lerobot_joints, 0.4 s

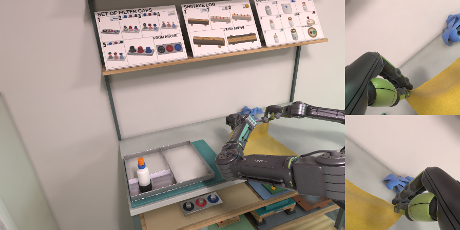R joints 69 28 -71 82 17 -53 62, 700 -107 105, 46 4 -89, 88 7 46, 0, tips 15 42 125, 24 50 126, 6 50 127, -10 43 56, -22 42 51. L joints 66 29 -67 82 19 -50 55, 696 105 106, 46 -8 -88, -87 14 -47, 0, tips 14 -43 125, 24 -50 125, 6 -48 125, -10 -43 56, -22 -42 51. Torso joints 405. Base. Camera -258 694 699, 88 -23 -41, -28 -95 -9
{"right_j1.pos": 68.6, "right_j2.pos": 27.6, "right_j3.pos": -71.2, "right_j4.pos": 81.5, "right_j5.pos": 16.9, "right_j6.pos": -53.2, "right_j7.pos": 61.7, "right_grip.pos": 0, "right_thumb_x.pos": 15.0, "right_thumb_y.pos": 42.1, "right_thumb_z.pos": 125.2, "right_index_x.pos": 24.3, "right_index_y.pos": 49.6, "right_index_z.pos": 125.5, "right_middle_x.pos": 6.2, "right_middle_y.pos": 49.6, "right_middle_z.pos": 126.8, "right_ring_x.pos": -10.1, "right_ring_y.pos": 43.1, "right_ring_z.pos": 55.9, "right_little_x.pos": -21.8, "right_little_y.pos": 41.8, "right_little_z.pos": 50.9, "left_j1.pos": 66.1, "left_j2.pos": 28.6, "left_j3.pos": -67.5, "left_j4.pos": 82.3, "left_j5.pos": 19.4, "left_j6.pos": -49.7, "left_j7.pos": 55.0, "left_grip.pos": 0, "left_thumb_x.pos": 14.3, "left_thumb_y.pos": -43.1, "left_thumb_z.pos": 124.8, "left_index_x.pos": 23.9, "left_index_y.pos": -49.6, "left_index_z.pos": 125.5, "left_middle_x.pos": 6.5, "left_middle_y.pos": -47.7, "left_middle_z.pos": 125.0, "left_ring_x.pos": -9.8, "left_ring_y.pos": -43.1, "left_ring_z.pos": 55.8, "left_little_x.pos": -21.9, "left_little_y.pos": -41.7, "left_little_z.pos": 51.1, "t1.pos": 404.5, "forward.pos": 0.0, "left.pos": 0.0, "turn_left.pos": 0.0}

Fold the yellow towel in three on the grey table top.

{"right_j1.pos": 63.9, "right_j2.pos": 32.1, "right_j3.pos": -70.0, "right_j4.pos": 93.6, "right_j5.pos": 8.3, "right_j6.pos": -57.5, "right_j7.pos": 67.4, "right_grip.pos": 0, "right_thumb_x.pos": 19.1, "right_thumb_y.pos": 77.9, "right_thumb_z.pos": 107.0, "right_index_x.pos": 18.3, "right_index_y.pos": 33.4, "right_index_z.pos": 117.9, "right_middle_x.pos": 3.3, "right_middle_y.pos": 30.4, "right_middle_z.pos": 114.9, "right_ring_x.pos": -10.0, "right_ring_y.pos": 42.6, "right_ring_z.pos": 55.8, "right_little_x.pos": -21.4, "right_little_y.pos": 41.8, "right_little_z.pos": 50.9, "left_j1.pos": 61.5, "left_j2.pos": 33.3, "left_j3.pos": -66.5, "left_j4.pos": 94.5, "left_j5.pos": 10.6, "left_j6.pos": -53.2, "left_j7.pos": 61.5, "left_grip.pos": 0, "left_thumb_x.pos": 19.3, "left_thumb_y.pos": -79.1, "left_thumb_z.pos": 105.4, "left_index_x.pos": 17.9, "left_index_y.pos": -31.1, "left_index_z.pos": 116.3, "left_middle_x.pos": 4.1, "left_middle_y.pos": -32.3, "left_middle_z.pos": 115.1, "left_ring_x.pos": -9.9, "left_ring_y.pos": -43.3, "left_ring_z.pos": 55.6, "left_little_x.pos": -21.5, "left_little_y.pos": -41.7, "left_little_z.pos": 51.1, "t1.pos": 404.8, "forward.pos": -0.1, "left.pos": 0.0, "turn_left.pos": 0.0}
